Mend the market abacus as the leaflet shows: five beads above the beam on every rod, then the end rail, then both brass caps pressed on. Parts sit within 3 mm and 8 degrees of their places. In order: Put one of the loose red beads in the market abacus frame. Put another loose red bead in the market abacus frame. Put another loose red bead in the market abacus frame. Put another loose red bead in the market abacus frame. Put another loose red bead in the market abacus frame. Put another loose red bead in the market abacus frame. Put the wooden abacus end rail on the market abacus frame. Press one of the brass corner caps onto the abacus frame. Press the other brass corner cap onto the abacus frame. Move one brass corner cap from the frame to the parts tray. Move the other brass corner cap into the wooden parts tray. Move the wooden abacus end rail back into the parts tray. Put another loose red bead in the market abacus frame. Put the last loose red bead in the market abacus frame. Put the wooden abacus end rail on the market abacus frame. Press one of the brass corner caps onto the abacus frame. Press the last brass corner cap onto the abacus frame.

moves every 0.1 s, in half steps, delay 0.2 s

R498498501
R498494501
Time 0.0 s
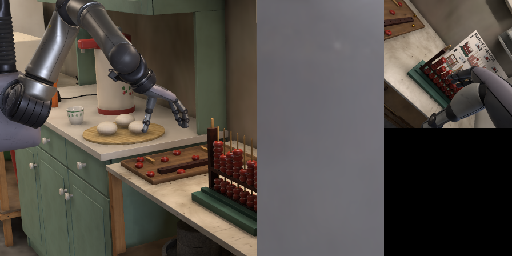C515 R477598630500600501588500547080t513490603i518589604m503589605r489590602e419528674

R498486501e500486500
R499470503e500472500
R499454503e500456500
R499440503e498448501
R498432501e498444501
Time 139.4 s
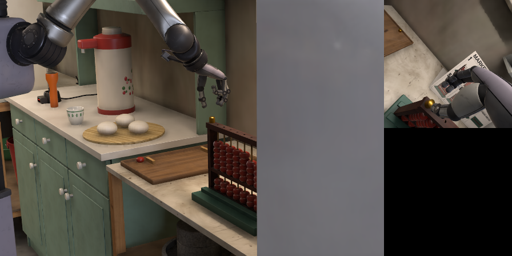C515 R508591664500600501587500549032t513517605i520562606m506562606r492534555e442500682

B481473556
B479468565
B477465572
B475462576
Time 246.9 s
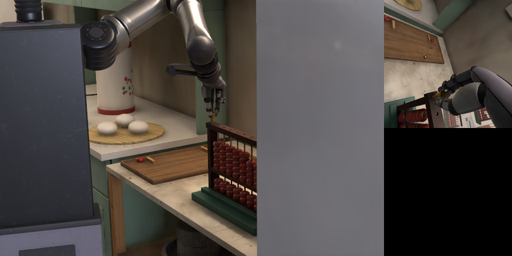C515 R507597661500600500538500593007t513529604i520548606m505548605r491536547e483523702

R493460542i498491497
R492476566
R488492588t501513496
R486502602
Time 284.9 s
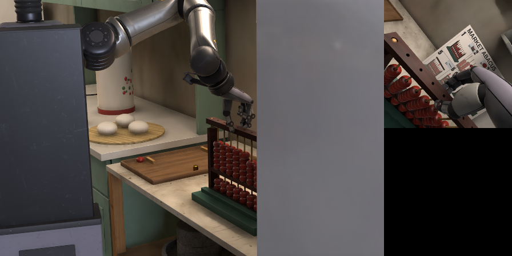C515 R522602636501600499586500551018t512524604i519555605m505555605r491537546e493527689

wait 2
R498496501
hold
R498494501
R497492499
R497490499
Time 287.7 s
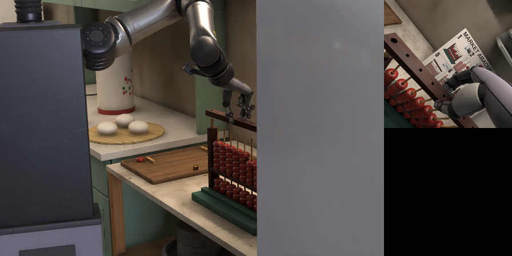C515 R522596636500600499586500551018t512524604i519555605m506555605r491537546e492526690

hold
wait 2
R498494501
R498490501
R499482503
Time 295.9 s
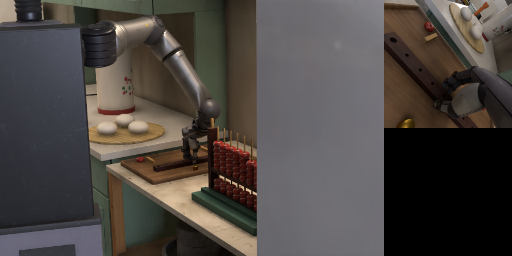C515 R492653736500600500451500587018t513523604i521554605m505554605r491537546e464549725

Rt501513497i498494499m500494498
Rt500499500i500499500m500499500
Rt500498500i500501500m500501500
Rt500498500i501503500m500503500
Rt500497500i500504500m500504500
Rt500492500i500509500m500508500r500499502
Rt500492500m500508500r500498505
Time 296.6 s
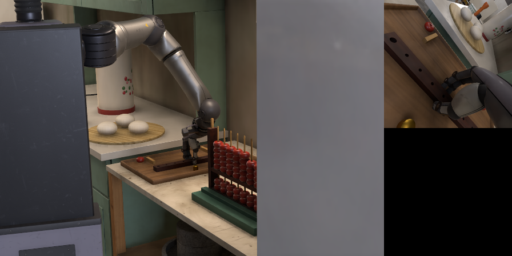C515 R492653736501600500451500587023t513521605i521556605m506556605r491537546e464549725

Ri499506500r500498506
Rt500498500r500498506
hold
Rr500500503
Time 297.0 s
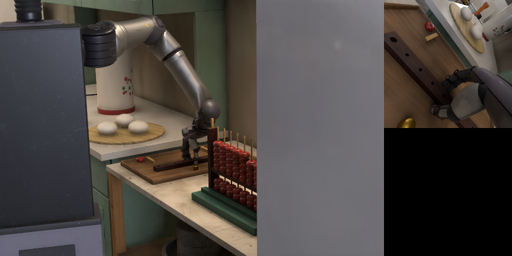C515 R492653736501600500451500587038t513513605i521564605m506564605r491535551e464549725

hold
hold
R498494501
R498486501
R499474498
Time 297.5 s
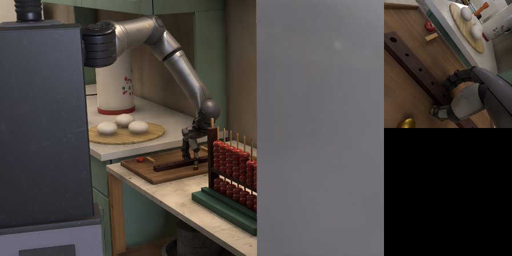C515 R492653736501600500451500587039t513513605i520565605m506565605r491534555e464549725

R499462498
R499450498
R503440505
R509438518500504500500
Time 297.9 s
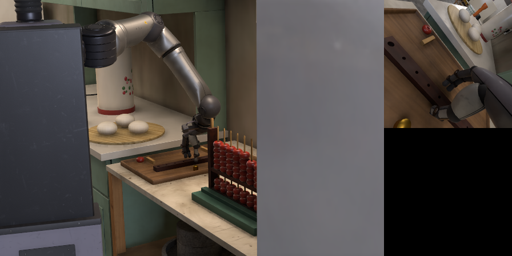C515 R492649736501600501451500587039t513513605i520565605m506565605r491534555e463547725

R519440535500508500500
R529452550500514500500
R538466563500516500500
R541478569500516500500
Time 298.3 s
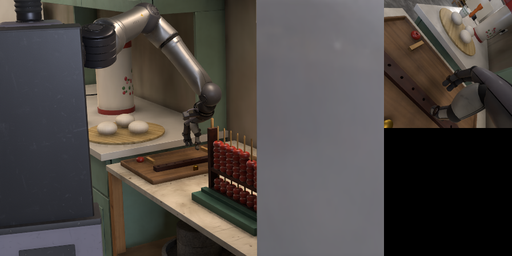C515 R494640739501600500453500588039t513513605i520565605m506565605r491534555e461540725

R542486571500516500500
R542488571500518500500
R543492572500518500500
R544496574500518500500
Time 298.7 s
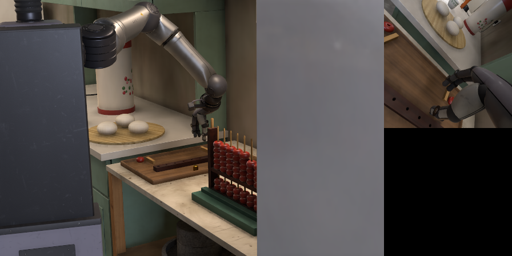C515 R501637750500600500461500592039t513513605i520565605m506565605r491534555e461540725

R543502572500516500500
R536516564500514500500
R526530554502510499500
R516540539
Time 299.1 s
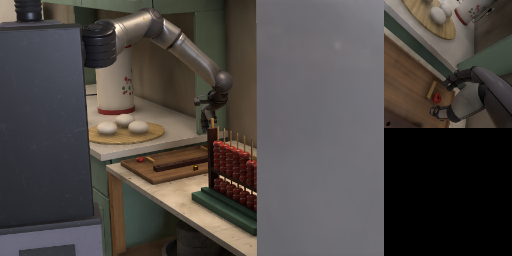C515 R508637761500600499469501595039t513513605i520565605m506565605r491534555e463544725

R510540527
R507534517
R503524510
hold
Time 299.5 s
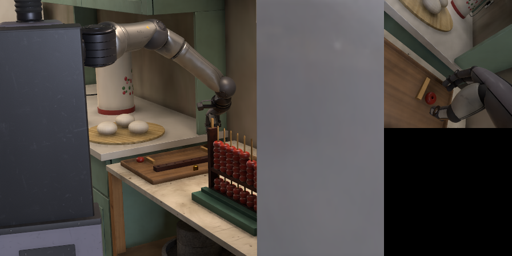C515 R511643768500600500473500596039t513513605i520565605m506565605r491534555e465552724

hold
hold
hold
R500502500
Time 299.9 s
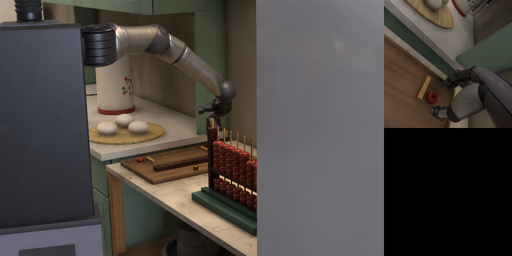C515 R511645769500600500473500596039t513513605i520565605m506565605r491534555e466556723

R498508501
R498518501
R496526502
R498530501
R498532501
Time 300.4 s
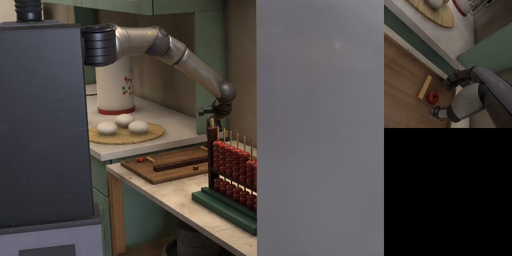C515 R511647769500600500473500596039t513513605i520565605m506565605r491534555e467557723

R498528501
R497522499
hold
R497504499
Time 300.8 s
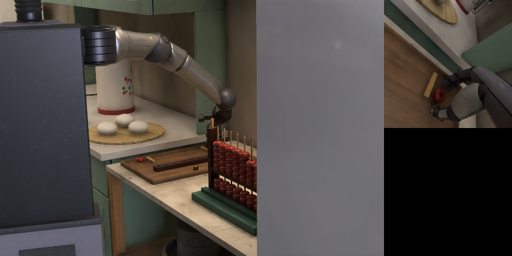C515 R511652770500600500473500596039t513513605i520565605m506565605r491534555e468562722

hold
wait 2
Rt500506500i500495500m500495500
hold
hold
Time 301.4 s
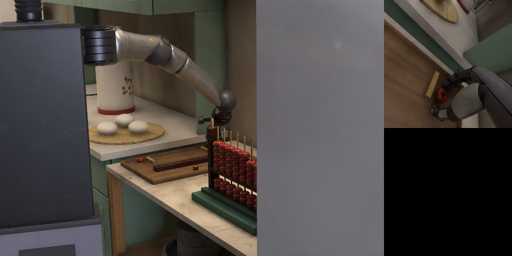C515 R511653770500600500473500596039t513513605i520565605m506565605r491534555e468563722

Rt500505500i500496500m500495500
Rt500505500i500496500
Rt500505500i500496500m500495500
Rt500505499i500496500m500495500
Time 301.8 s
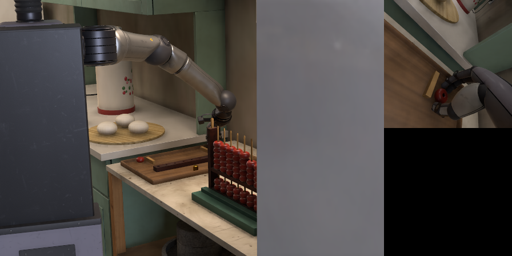C515 R511653770500600500473500596027t513520605i520559605m506559605r491534555e468563722

Rt500505499i500496500m500495500
Rt500502499i500499500m499500500
Rt500506499i499498500m500498499r500500499
Rt500511497i499497499m500496498r500500497
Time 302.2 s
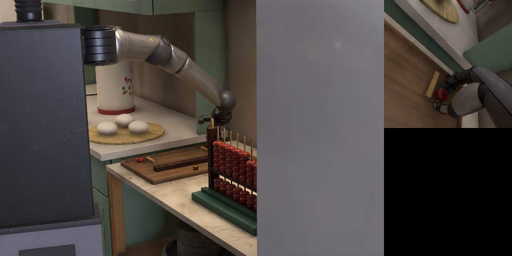C515 R511653770500600500473500596020t513522605i520556605m506555606r491534555e468563722

Rt501512497i499495499m500495498
Rt501512497i499494498m500494498
Rr500500498
Rr500500498
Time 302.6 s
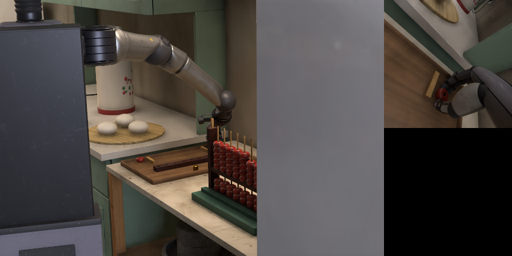C515 R511653770500600500473500596019t513524604i520556605m505556605r491534553e468563722

R499494498r500500498
R497488499
R497476499i500495499r500501498
R497462499
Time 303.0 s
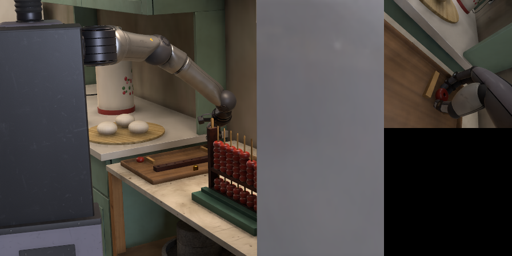C515 R511653770500600500473500596019t513524604i519556605m506555605r491534550e468563722

R499446498
R498432496m499494498r500501498
R498416492
R499402485
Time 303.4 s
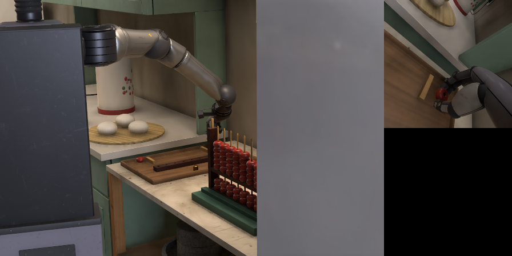C515 R511648770500600500473500596019t513524604i520556605m506555605r491535549e467559723

R500394470500504500500
R503394455500512500500
R507400437500520500500
R510408420498526501500
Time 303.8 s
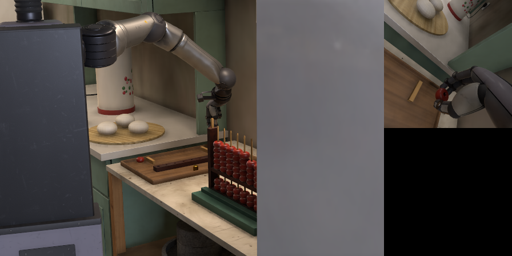C515 R511633767500600500474500596018t513524604i520556605m505555605r491536547e464547725

R509418409498528501500
R509428402498530501500
R509436398500530500500
R508442396500530500500
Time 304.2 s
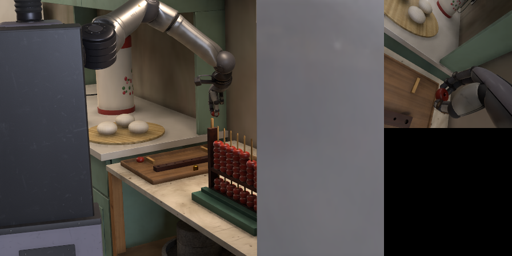C515 R513619756500600500487500599018t513524604i520556605m505555605r491536547e460532724

R507444394500530500500
R509444393500530500500
R509442393498530501500
R509440393498530501500
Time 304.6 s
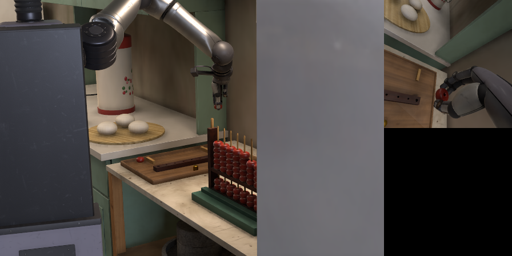C515 R515610739500600500503500600018t513524604i520556605m505555605r491536547e457522721

R509442393498530501500
R511442392500530500500
R510446391500530500500
R509452389500530500500
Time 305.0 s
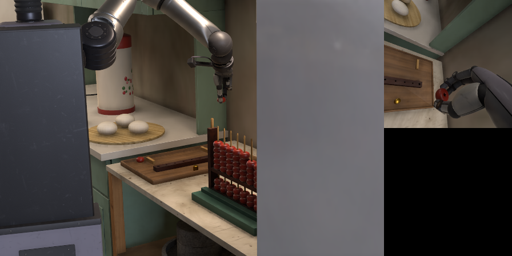C515 R516601723500600500519500598018t513524604i520556605m505555605r491536547e456516717

R510458386500530500500
R512464385500530500500
R512470382500530500500
R514476382498532501500
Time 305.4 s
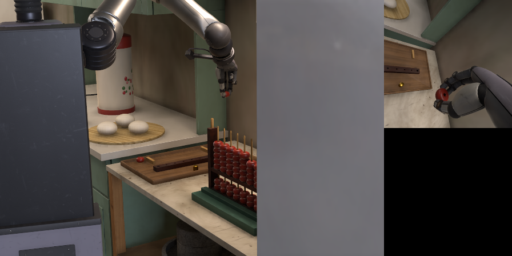C515 R519593705500600500535499594018t513524604i520556605m505555605r491536547e457511714

R514482382498532501500
R513488380498530501500
R513492380500530500500
R514494382500530500500
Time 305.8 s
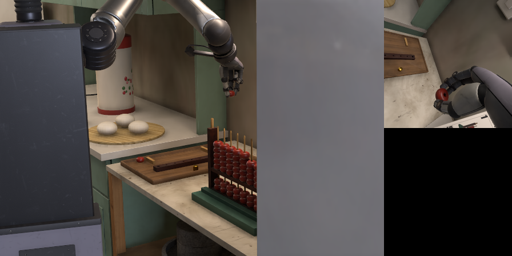C515 R521590687500600500551500586018t513524604i520556605m505555605r491536547e463510710

R515494383500530500500e561512454
R517496382500530500500t500510497i499494498m500493497
R517498382500530500500
R519500381498530501500
